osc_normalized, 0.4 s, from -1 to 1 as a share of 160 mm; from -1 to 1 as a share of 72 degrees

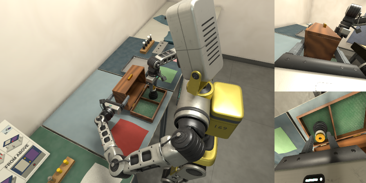R 301 -256 103, 1 0 -100, 25 97 0, 45. L 461 -85 155, -13 -99 0, -99 13 8, 91. Base. Camera 95 503 910, 27 -63 -73, -94 -33 -6

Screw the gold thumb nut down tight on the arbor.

[-0.002, -0.001, 0.000, -0.001, 0.000, 0.476, 0.19, 0.000, 0.000, 0.000, 0.000, 0.000, 0.000, -0.61, 0.000, 0.000, 0.000]
